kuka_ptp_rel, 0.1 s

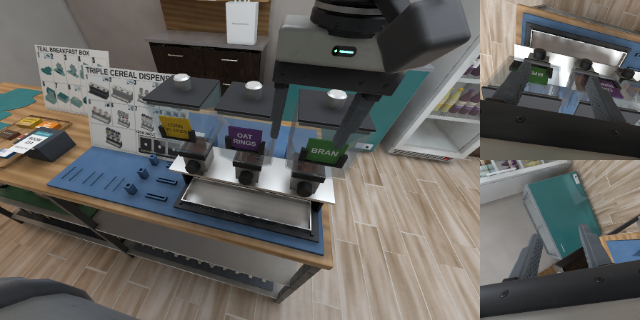R joints 117 76 -74 131 -115 103 -23, 414 -356 460, 77 -35 -53, -49 21 -85, 50. L joints 134 11 -102 99 131 -83 82, 333 -19 360, 4 2 -100, -1 100 2, 74. Torso joints 488. Base. Head 14 46. Camera 118 20 512, 67 17 -72, 25 -97 0

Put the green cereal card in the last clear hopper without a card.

R: PTP_REL {A1 -0.05, A2 0.04, A3 -0.03, A4 0.09, A5 -0.05, A6 -0.04, A7 0.07}
L: PTP_REL {A1 0.84, A2 3.28, A3 -0.36, A4 0.56, A5 1.05, A6 -2.24, A7 -2.24}
L: GRIP(109.9)
